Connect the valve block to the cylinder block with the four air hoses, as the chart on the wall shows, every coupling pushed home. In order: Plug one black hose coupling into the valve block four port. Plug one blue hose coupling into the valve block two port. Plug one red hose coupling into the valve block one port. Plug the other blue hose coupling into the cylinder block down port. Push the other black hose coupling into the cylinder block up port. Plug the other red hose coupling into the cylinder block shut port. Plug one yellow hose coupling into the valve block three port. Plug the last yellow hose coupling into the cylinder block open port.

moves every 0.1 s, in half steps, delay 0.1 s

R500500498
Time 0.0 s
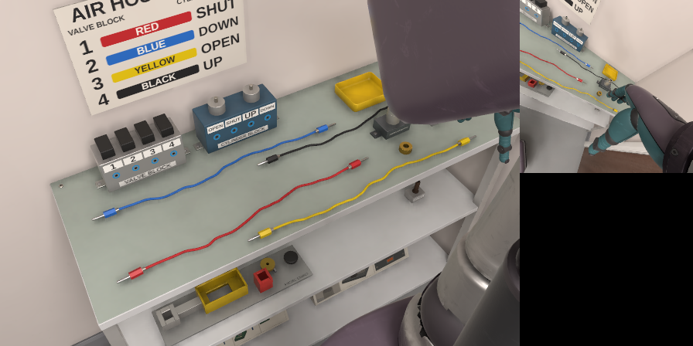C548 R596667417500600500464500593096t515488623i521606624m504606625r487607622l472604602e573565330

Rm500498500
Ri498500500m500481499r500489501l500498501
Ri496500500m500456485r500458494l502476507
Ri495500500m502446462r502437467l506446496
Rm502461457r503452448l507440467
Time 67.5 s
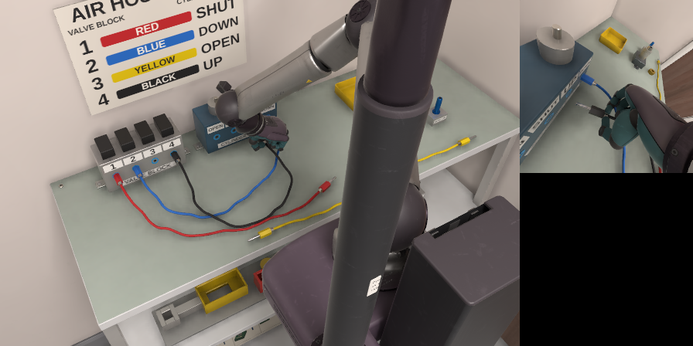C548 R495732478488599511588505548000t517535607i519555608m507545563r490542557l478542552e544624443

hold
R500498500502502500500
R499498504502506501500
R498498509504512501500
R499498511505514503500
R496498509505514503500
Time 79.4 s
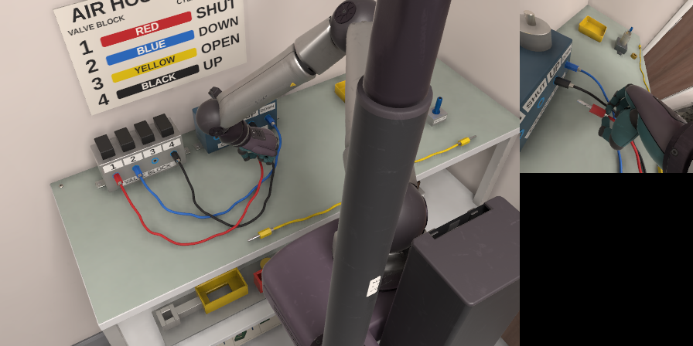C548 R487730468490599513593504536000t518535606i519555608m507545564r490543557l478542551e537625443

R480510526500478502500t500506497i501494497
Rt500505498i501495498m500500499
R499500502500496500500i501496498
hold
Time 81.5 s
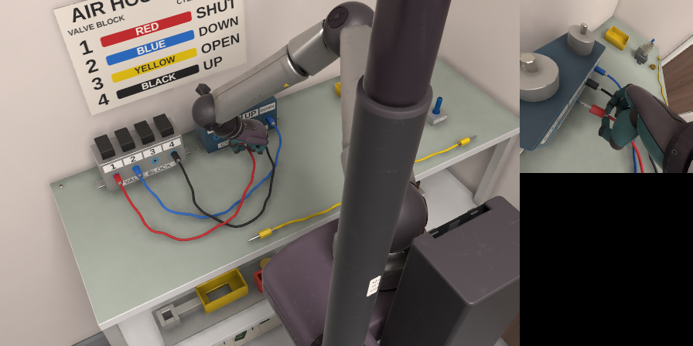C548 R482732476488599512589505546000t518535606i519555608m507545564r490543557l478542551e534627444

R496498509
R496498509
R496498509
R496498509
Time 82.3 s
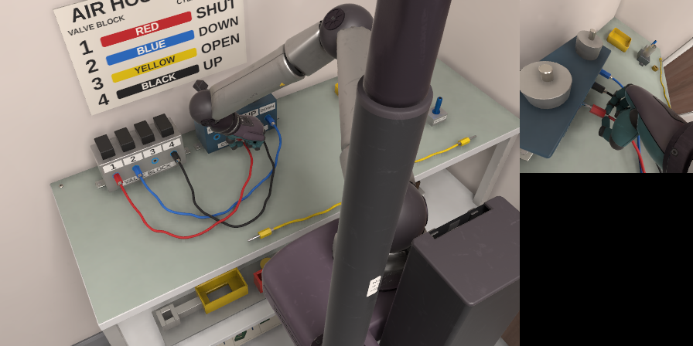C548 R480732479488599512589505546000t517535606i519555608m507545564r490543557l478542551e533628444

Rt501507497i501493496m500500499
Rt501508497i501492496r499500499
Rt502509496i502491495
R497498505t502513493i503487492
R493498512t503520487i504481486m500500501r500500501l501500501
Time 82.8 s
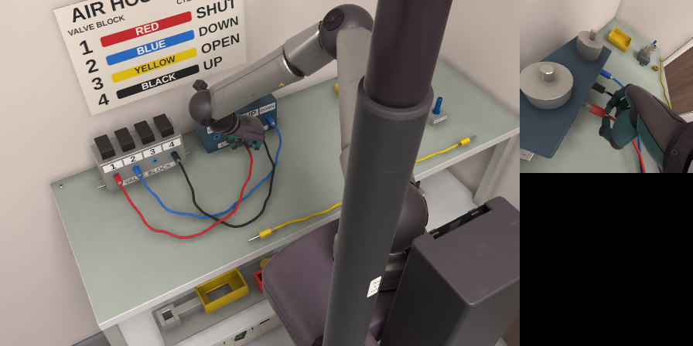C548 R480732479488599512589505546000t517536606i520555608m507545563r489543556l478542551e533628444

R487498522t504523484i505478483
R486496526r501500500
R486496526m500500499r500500499l500500499
R483494531502500501500i505478484
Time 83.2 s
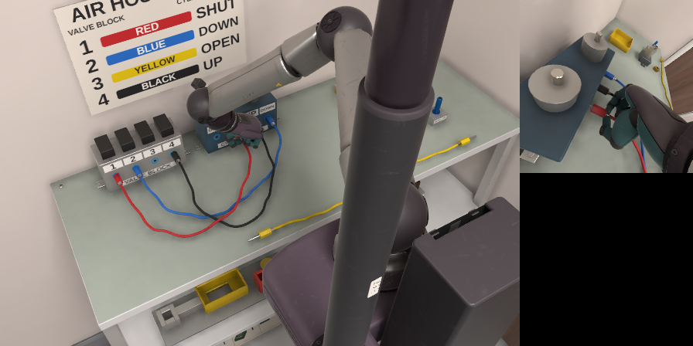C548 R479732481488599512589505546000t517537605i519555608m507545563r490543557l478542551e531629444

R481494533
R487496524
hold
hold
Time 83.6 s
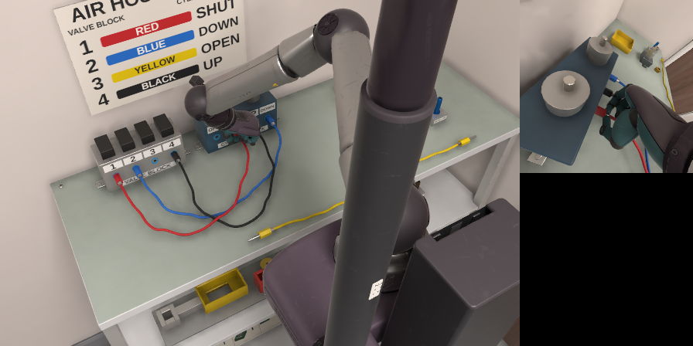C548 R478732483488599512589505545000t517537605i519555608m507545563r490543556l478541551e530630444

R496496507
R502496500
R501496498t503516491i503484489m500500503r500499502l500499501
R501496498t502503498i501498497m500499506r500498506l501499503
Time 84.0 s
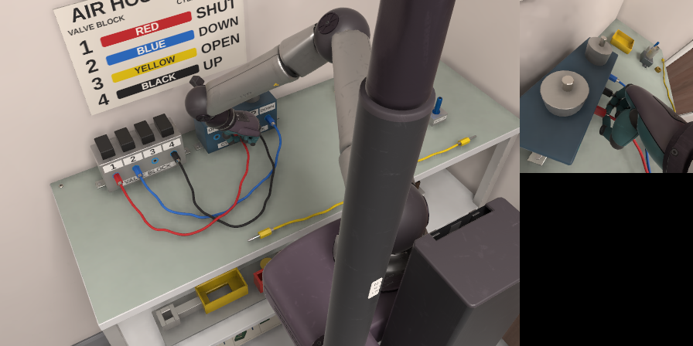C548 R478732483488598513589505546000t517537605i519555608m507545563r490543557l478541551e531629444

Rt501494502i499509500m499499510l501498507
Rt501492503i498510500m499499508r500499507l501499505
Rt500491503i498509500m500500505r500499505
Rt500496500i499503500r500499503l500500502
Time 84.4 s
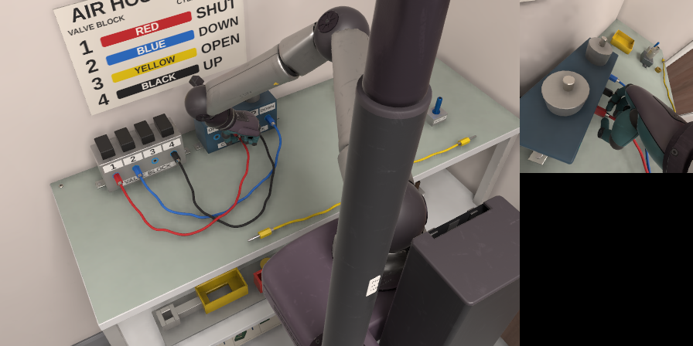C548 R478732483488598513589505546010t518529608i517565608m506543574r490540565l479539557e531629444

Rt500500498r500500501
Ri500499500l500500502
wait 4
R504498499
hold
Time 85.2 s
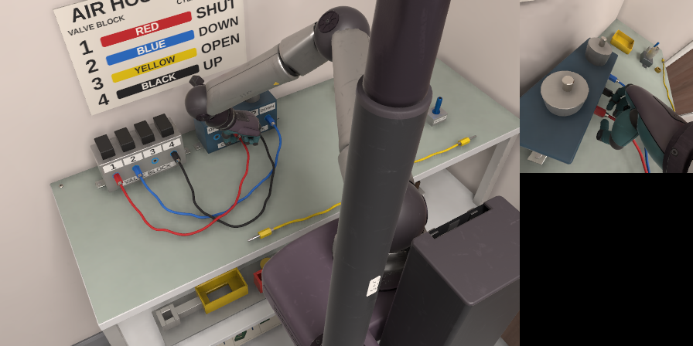C548 R478731483488598513589505546010t518529606i517565608m506543574r490540566l478539559e531629444

hold
hold
R507484486500492500500
R512470472502482500500e527470493
R518466456502470500500e539458490
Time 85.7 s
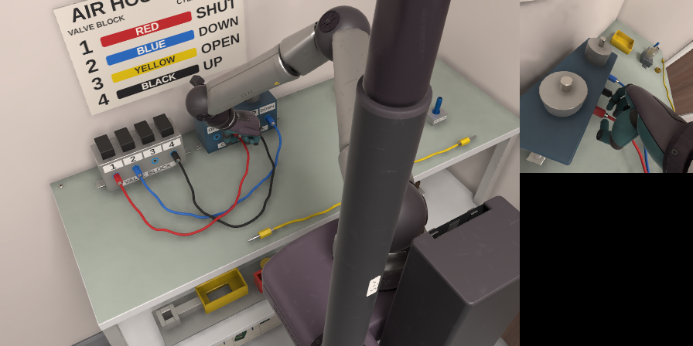C548 R478730482487598512588505548010t518529606i517565608m506543574r490540566l478539559e533627443

R521476445502462500500e540458488
R524486440502458501500e544458487
R526492438502454501500e542462486
R525494436502454501500e542464486
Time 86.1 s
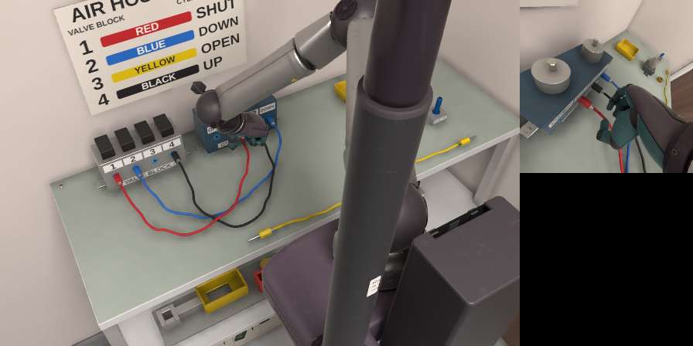C548 R482726473485598511575504566010t518529606i517565608m506543574r490540566l478539559e540619441

R525498436502454500500e537466485
R525500436502454501500e537472485
R525502436502454501500e537476485
R525500436502454501500e540478486
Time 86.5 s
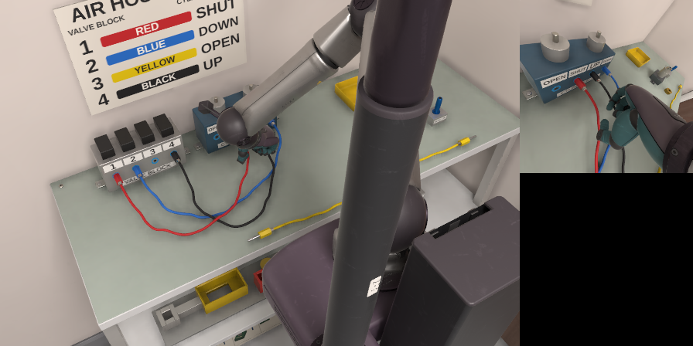C548 R486726462482598508553503584010t518529606i517565608m507543574r490540566l478539559e547614439

R523500437502454501500
R523500437500454502500
R523502437500454502500
R525502436500454502500
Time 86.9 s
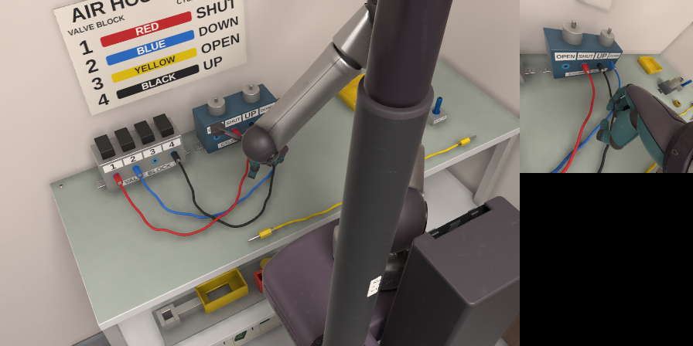C548 R490726451480598504528502596010t518529606i517565608m507543574r490540566l478539559e554610436

R525502436502454501500e548494486
R523502437501454504500e554498485
R523502437501454504500e556500484
R524502438501454504500e555500482
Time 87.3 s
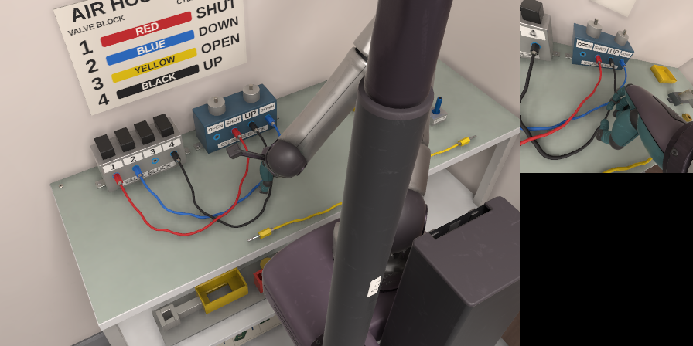C548 R494727441478598498501502600010t518529606i517565608m507543574r490540566l478539559e562609433

R523502437500454502500e557502480
R523502437500454502500e558502477
R523500437501454504500e560502475
R523500437501456504500e558504475
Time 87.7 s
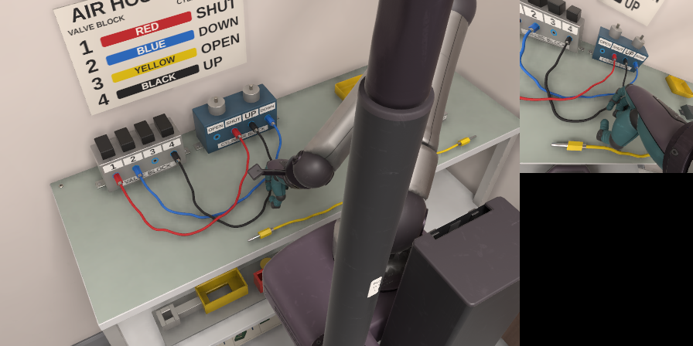C548 R498727430478597493473501596010t518529606i517565608m507543574r490540566l478539559e572610430

R522500439501460504500e556506476
R516502455500474502500e537506485
R508500475e520504491
hold
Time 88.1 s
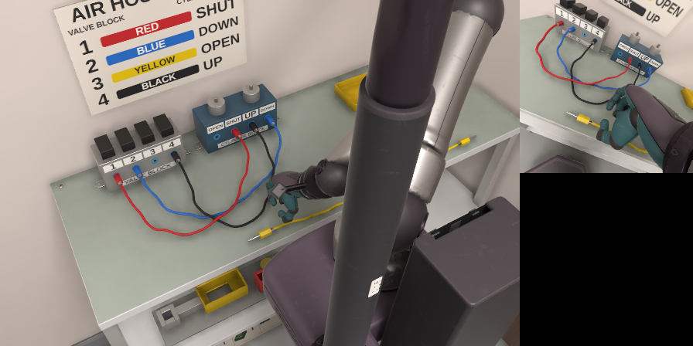C548 R501727420479597489453500588010t518529606i517565608m507543574r490540566l478539559e579611427

R500498498500498500500
hold
hold
hold
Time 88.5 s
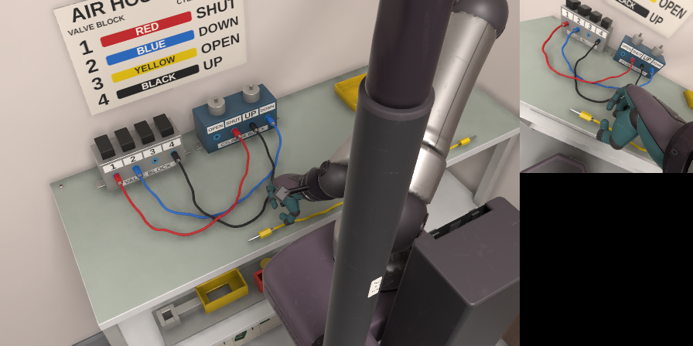C548 R501727420479597489452500588010t518529606i517565608m507543574r490540566l478539559e579610426

R490522494
R479546489
R476564487
R481566490
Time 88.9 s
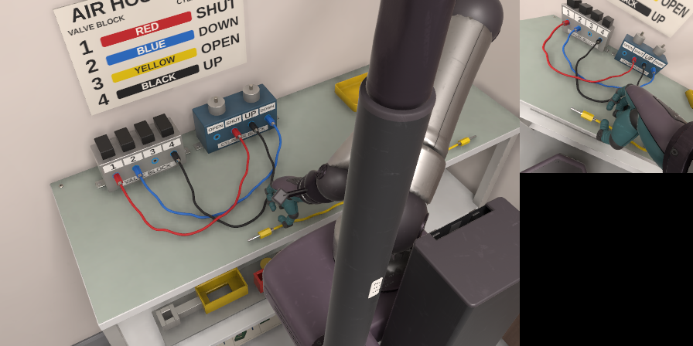C548 R499732419479597489452500588010t518529606i517565608m507543574r490540566l478539559e576620433

R490558494
R497548495e501564520
R500530498500500500500
hold
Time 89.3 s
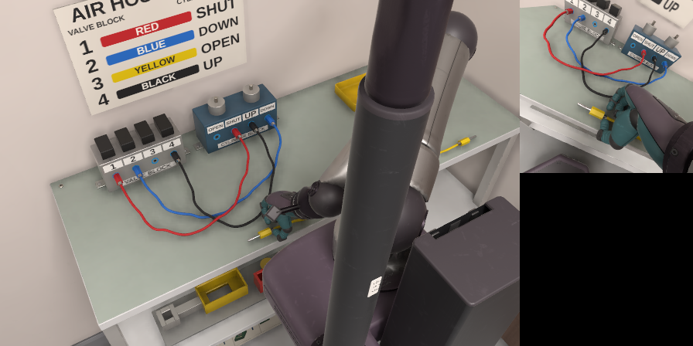C548 R497742418479597488452500588010t518529606i517565608m507543574r490540566l478539559e575632437

hold
Rt500504501i501496501
hold
Ri501495500
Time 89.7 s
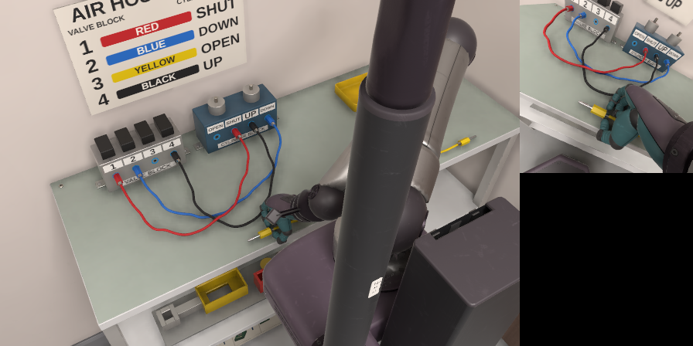C548 R497742418479597488452500588008t518530606i518563608m506543574r490540566l478539559e576631437

Rt500503500i500495500
Ri500495500
Rt499499500i500495500
Rt499497500i500495500
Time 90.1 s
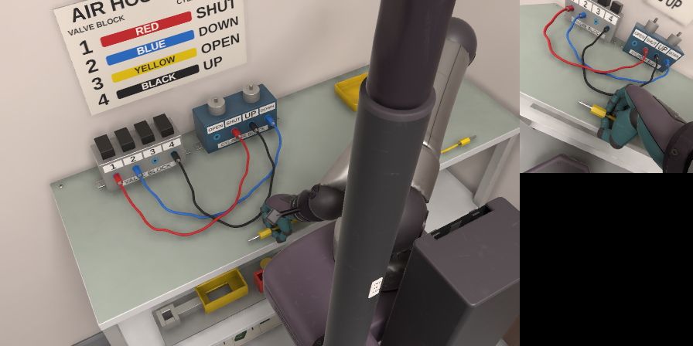C548 R497742418479597488452500588003t518533606i518558608m507543574r490540566l478539559e575631437

R501504498i501495500
Rt500502500i500499499
Rt501507498i501497497m500500497r500500498l501500498
Rt500510497i501494496r500500497
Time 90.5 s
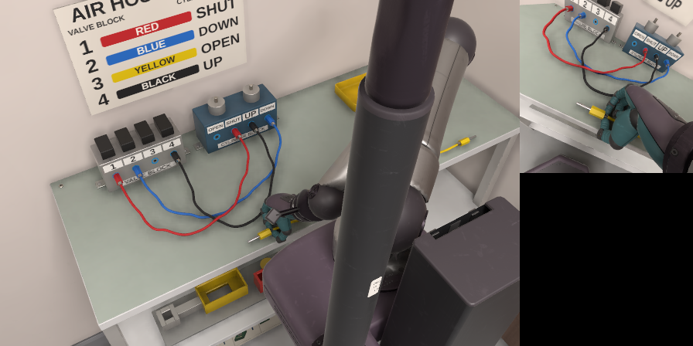C548 R497743418479597488452500588002t518532605i519555607m507544574r490540566l478539559e575632437

Rt500508497i501493496m500500497r500500497l501500497
Rt500508497i501492497m500500497r500500497
Rm500500497r500500497l500500498
Rt500508497m500500497r500500497l500500498
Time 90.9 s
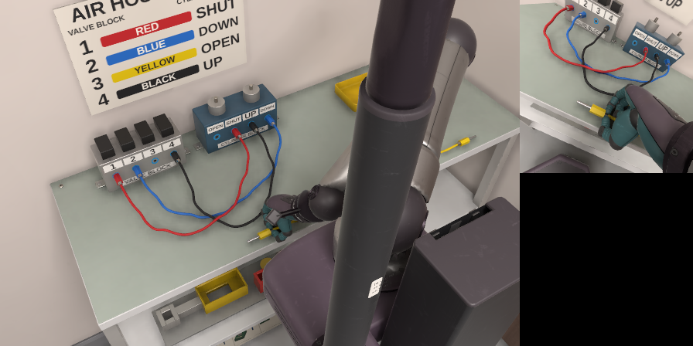C548 R497743418479597488452500588000t518535605i519554607m507544570r490540562l479539556e576632437

Rt501509496i502492496m500500497r500500497l500501498
Rm500500497r500501497l500501498
hold
Rm500500497r500501498l500501498
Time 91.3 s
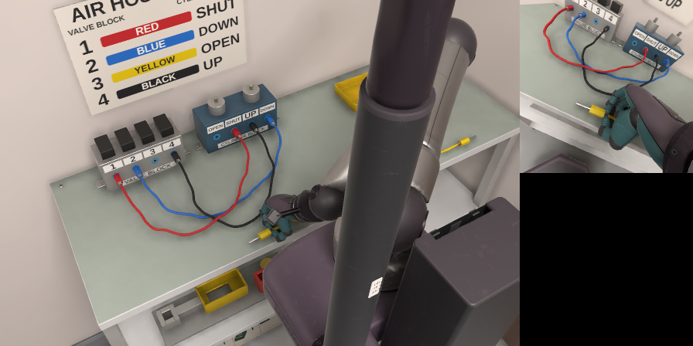C548 R497743418479597488452500588000t518535605i521554607m507544566r490541559l479540553e576632437

hold
R500496500
R496482501500504500500m500501499r500501499l500501499
R488466503500512498500t500508497
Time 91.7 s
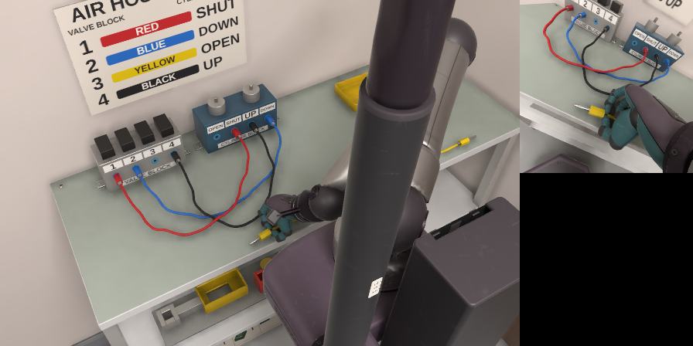C548 R497742418479597488452500588000t518535605i522554607m507544563r490541557l478541552e575631437

R471454507500526498500t500505498i498495498r499501499
R456454513499538496500t500504499r499501499
R443460518499544496500e416496527
R437470520499546496500t501506498i501494497r500501500
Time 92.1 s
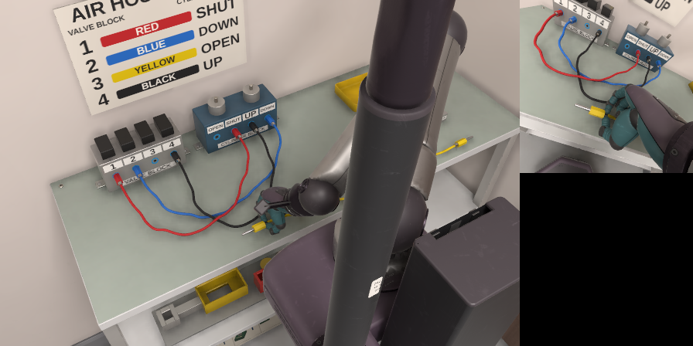C548 R492735420478597491467501594000t517535606i519554608m507545563r490542556l478542551e565627440

R433478521497548497500t501507497i501493496
R433484519497548497500t501508496i501492496
R431488521497548497500t502509496i502491495
R431492521497548497500t502510495i502490494e414538517
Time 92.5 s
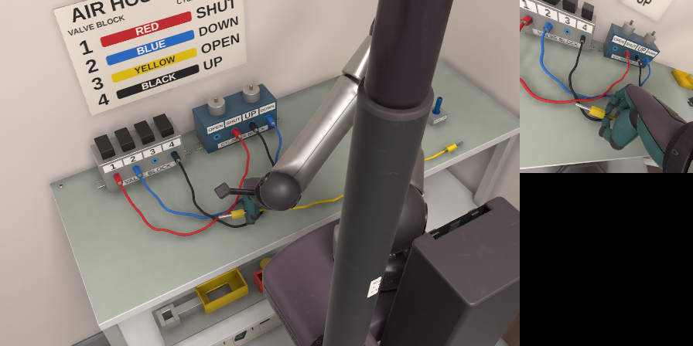C548 R480732425478597496495503600000t517535606i519554608m507545563r490543556l478542551e549630444

R429492522497548497500t501508497i501493496
R431494521497548497500t501505498i499495498
R431492521498548499500
R431492521498548499500i500495497
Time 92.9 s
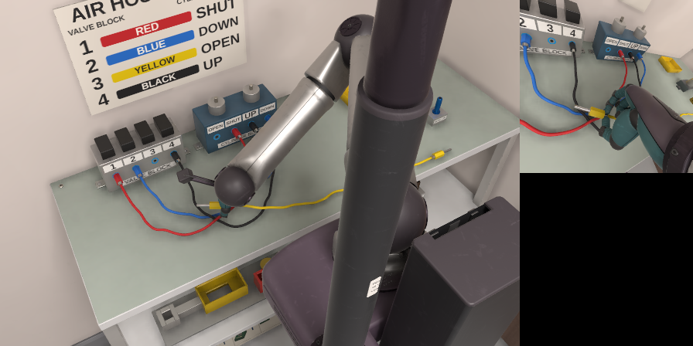C548 R468731429480598500524505597000t517535607i520554609m507545563r490543556l478542551e535636446

R431492521498548499500i500494497
R430494524496548499500m500500501e424534492
R430494526496548499500i501495497e430536491
R432496527496548499500
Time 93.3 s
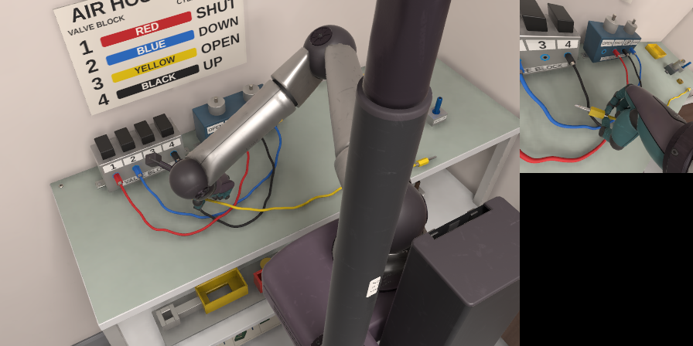C548 R456730433481598504551507586000t517535607i519554609m507545563r490543556l478542551e522642445

R433498529496546501500i501494497
R433500531496546501500i501495497
R436502534496548501500i501494497
R443506537498546500500t501507497i501493496
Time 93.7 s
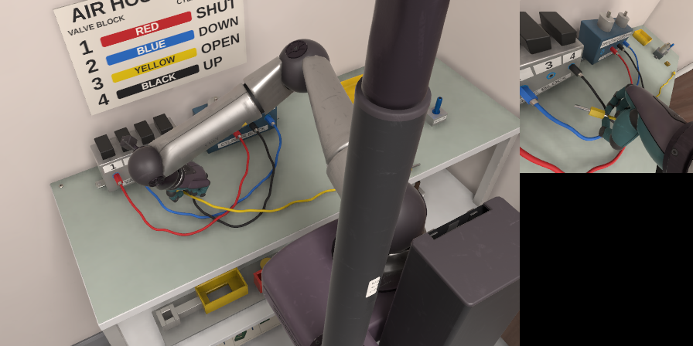C548 R444729438483598506573509568000t517535607i519554608m507545563r490543556l478542551e510647442

R452512539498540500500t502508496
R465514535499530502500t502509496i502492495m500500499
R481508523499518502500t502510495i502491494
Ri502491495
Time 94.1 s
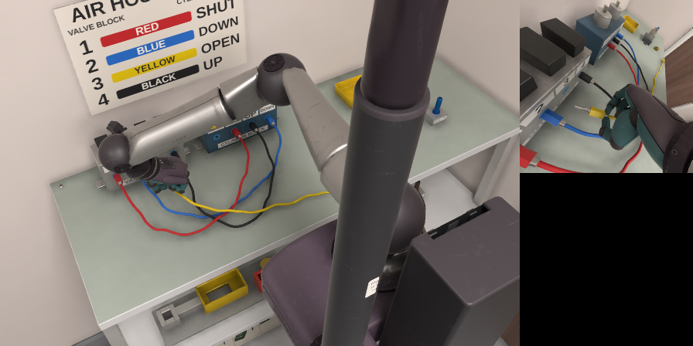C548 R435732445484598509587510549000t517535606i519554608m507545563r490543556l478542551e503651439

Rt501506497i500494497
Rt501505498i499495497
Rm500500501
hold
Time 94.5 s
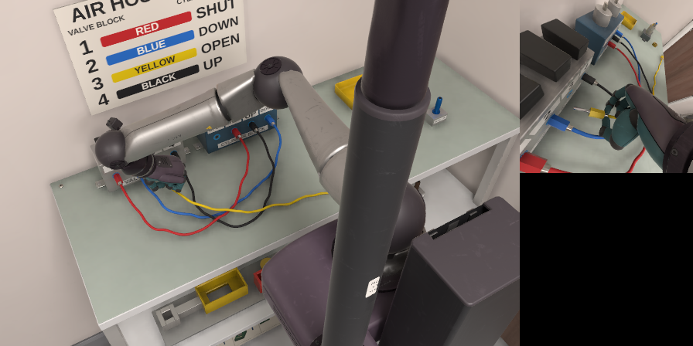C548 R435732446484598509587510547000t516535606i519554608m507545563r490543556l478542551e502651439

hold
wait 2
R502498500500504500500
R503498503502516500500
R502498508504526501500
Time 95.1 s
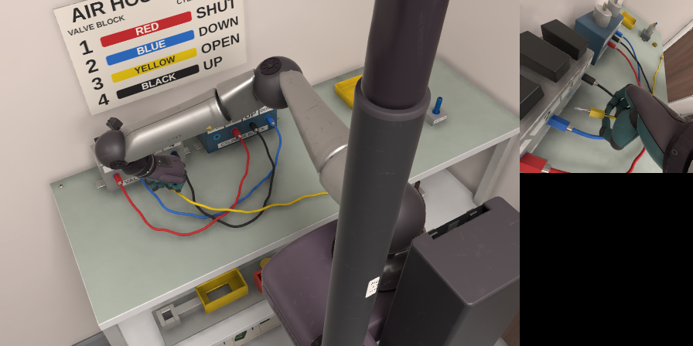C548 R435732446484598509589510545000t516535606i519554608m507545563r490543556l478542551e502651439

R500496510504532501500e482500492
R500496510504530501500e479494491
R499496511502520501500e484492494
R499498511e490496494
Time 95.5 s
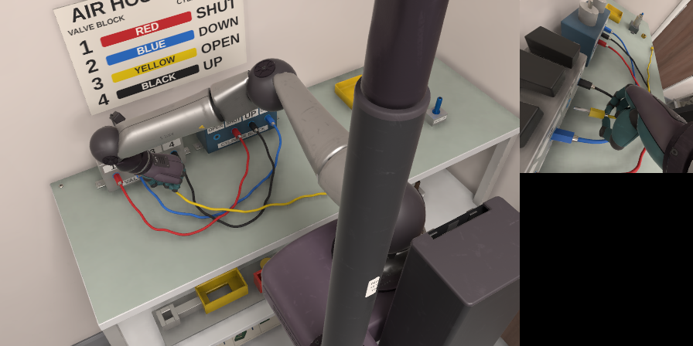C548 R434731448486598515595509530000t516535606i519554608m507545563r490543556l478542551e499651437

R499498511
R498498509
R496498509
R496498509
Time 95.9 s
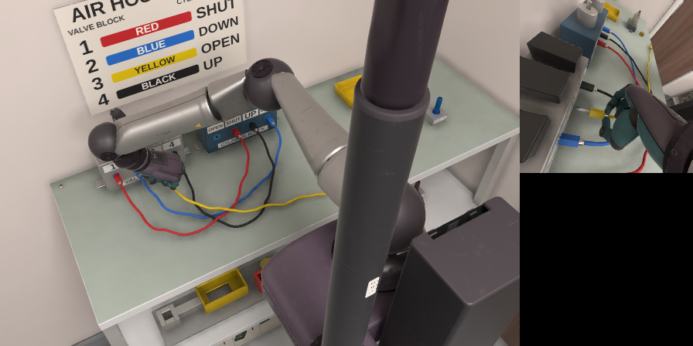C548 R433731450486598515595510529000t516535606i519554608m507545563r490543556l478542551e498650437

R496498509
R498498509
R498498509
R499498511
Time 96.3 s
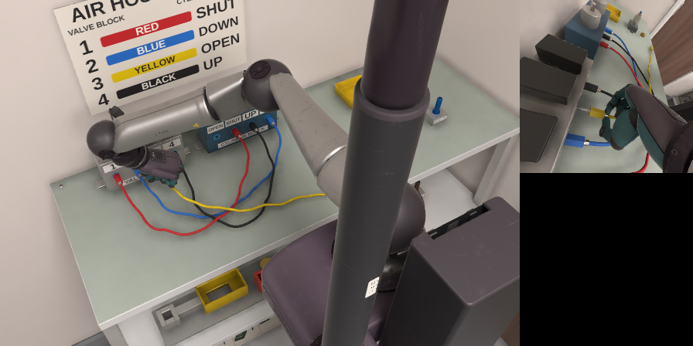C548 R433731452486598515595510529000t516535606i519554608m507545563r490543556l478542551e497651436

R497498511
R498498509
Ri501494497l501499501
Rt502507497i501493496l501499500
